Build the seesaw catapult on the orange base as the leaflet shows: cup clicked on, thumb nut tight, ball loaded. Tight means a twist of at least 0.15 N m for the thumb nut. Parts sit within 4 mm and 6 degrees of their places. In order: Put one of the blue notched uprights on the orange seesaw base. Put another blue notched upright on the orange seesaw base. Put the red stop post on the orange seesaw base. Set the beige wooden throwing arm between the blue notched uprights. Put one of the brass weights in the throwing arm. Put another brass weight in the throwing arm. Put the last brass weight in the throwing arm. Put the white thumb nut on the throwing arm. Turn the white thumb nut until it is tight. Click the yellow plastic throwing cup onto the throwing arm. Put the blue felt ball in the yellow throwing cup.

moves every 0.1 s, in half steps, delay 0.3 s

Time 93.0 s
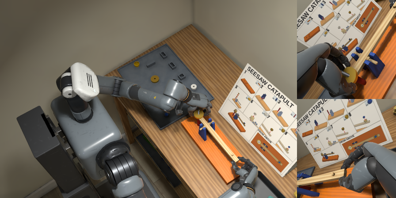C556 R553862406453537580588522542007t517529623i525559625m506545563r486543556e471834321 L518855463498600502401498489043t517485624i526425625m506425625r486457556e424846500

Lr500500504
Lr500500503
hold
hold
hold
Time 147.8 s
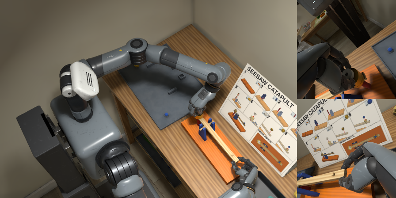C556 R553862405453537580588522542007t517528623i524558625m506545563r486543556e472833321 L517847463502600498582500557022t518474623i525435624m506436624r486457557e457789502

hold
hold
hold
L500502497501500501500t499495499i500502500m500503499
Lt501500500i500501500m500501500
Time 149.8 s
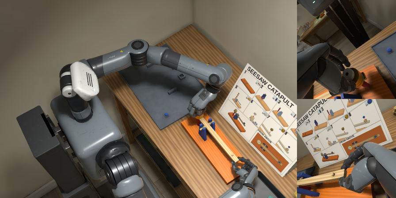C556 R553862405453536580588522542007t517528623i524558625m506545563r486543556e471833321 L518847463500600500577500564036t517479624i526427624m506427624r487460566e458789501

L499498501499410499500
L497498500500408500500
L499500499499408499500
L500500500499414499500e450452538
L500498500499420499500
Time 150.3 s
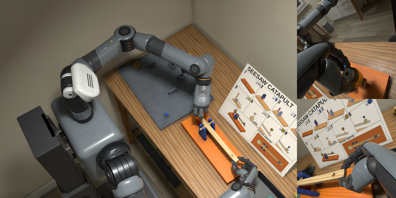C556 R553862406453537580588522542007t517528623i524558625m506545563r486543556e472834320 L518847463500600501503499600037t517480624i526427624m506427624r487460566e444787521

L500500500499426499500e476432507
L497502500499432499500
L497498500499436499500e482478507
L497500497500436500500e486518514
L499502499501426499500
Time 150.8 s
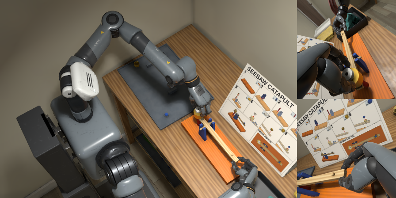C556 R553862406453537580588522542007t517528623i524558625m506545563r486543556e472834321 L518847463499600501432499573037t517480624i526427624m506427624r487460566e432773529

L500500500500418497500
L501498499500412497500
L501498499500410500500e540520475
L501500499500408500500
L500500500503408500500e557510455
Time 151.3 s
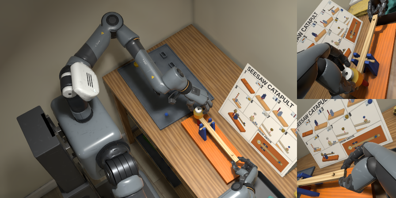C556 R553862406453537580588522542007t517528623i524558625m506545563r486543556e472834321 L517847463499600500401499512037t517480624i526427624m506427624r487460566e431776530

L500500500503408500500
L499500499501410501500e559512440
L499502499501412501500
L499500499501418501500e546506441
L499500499501440501500e535484449
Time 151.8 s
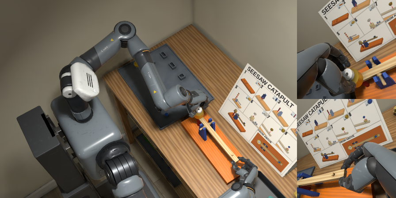C556 R553862406453537580588522542007t517528623i524558625m506545563r486543556e472834321 L518847463500600499427500431037t517480624i526427624m506427624r487460566e444781521

L497498500503462503500e520474466
L497498500501482501500
hold
hold
Lt500497500i500502501m500502501
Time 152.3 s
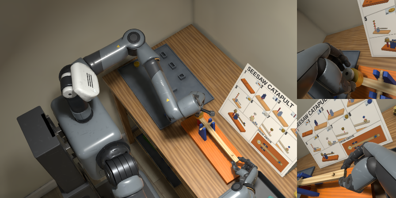C556 R553862406453537580588522542007t517528623i524558625m506545563r486543556e472834321 L517847463500600500476500403037t517480624i526427624m506427624r487460566e454780507

Lt500494500i500504501m500504501
L500500500i500505500m500505500
Lt500495500i499507500m500506500
Lt500495500i499507500m500506500
Lt500499500i500503500m500505500
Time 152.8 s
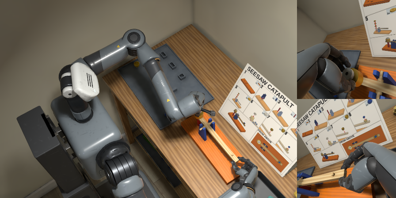C556 R553862406453537580588522542007t517528623i524558625m506545563r486543556e472834321 L517847463500600500477500403031t517477624i526429625m506429625r487460566e454780507

Lt500498499i500503499m500501499
Lt501493498i500504498m500502498r500500499
Lt501489497i500506498m500504498r500500497
Lt501489497
Lr500500497
Lr500500497
hold
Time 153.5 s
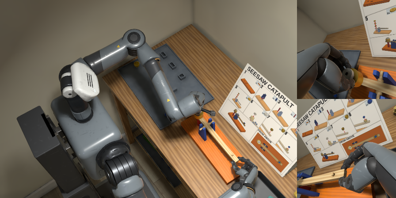C556 R553862406453537580588522542007t517528623i524558625m506545563r486543556e472834321 L517847463500600500477500403023t517473623i525434625m506434624r487459564e454780507

Lm500505498r500500497
hold
Lr500499497
L500500500500508500500
L500500500500520500500e493488510
L499500501500536500500m500504499r500499499
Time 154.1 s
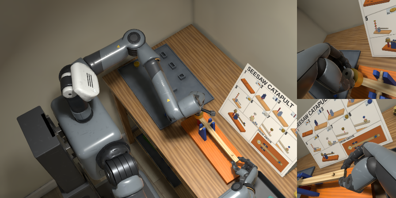C556 R553862406453537580588522542007t517528623i524558625m506545563r486543556e472834321 L517847463500600500477500403023t517473623i525434625m506434624r487459560e454780507

L499500501500550500500
L500500500499558501500
L500500500499562501500e468484536
L500500500500562500500
L500500500499562499500
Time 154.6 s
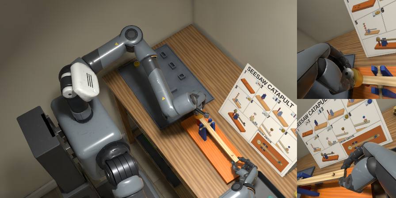C556 R553862406453537580588522542007t517528623i524558625m506545563r486543556e472834321 L518847463500600500452500412023t517473623i525434625m506434624r487458557e451777511

L499500501499560499500
L499500501500560500500e461492535
L500500500499562501500
L500500500499562501500
L499500501499562499500e466490522
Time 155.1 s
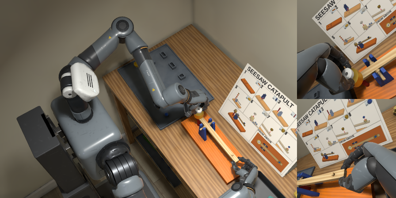C556 R553862406453537580588522542007t517528623i524558625m506545563r486543556e472834321 L518847463500600501411500454023t517473623i525434625m506434624r486458557e441775522

L499500501499562499500
L500500500499562501500
L500500500499562501500
L500500500500562500500
L501500501500560500500
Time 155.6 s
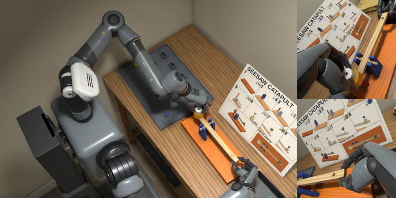C556 R553862406453537580588522542007t517528623i524558625m506545563r486543556e472834321 L517847463500600501401500512023t517473623i525434625m506434624r486458557e432772529

L501500501500558500500
L501500501500558500500
L500500500501560501500
L499500499501562501500
L499500499499564501500
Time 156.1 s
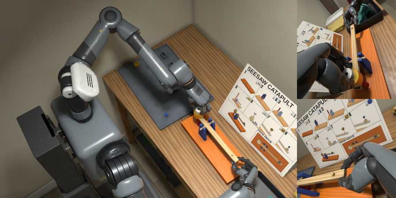C556 R553862406453537580588522542007t517528623i524558625m506545563r486543556e472834321 L518847463500600500424500565023t517473623i525434625m506435624r486458557e431765527

L499500499499564501500e530546485
L499498499500564500500
L499498499501562501500
Rt505517495i499486495 L499498499501562501500
L499500499501564501500
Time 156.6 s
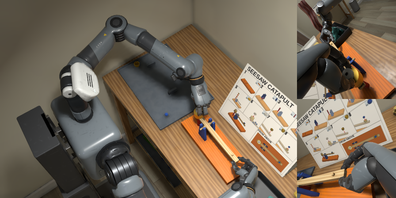C556 R553862406453537580588522542007t517528623i524558625m506545563r486543556e472834321 L518847463501600500472500596023t517474623i525434625m506435624r486458557e437778526

L499500499501564501500e547512451
L499498499501562501500
L499498499503562500500
L499500499503564500500
L497500500501564501500e535500444
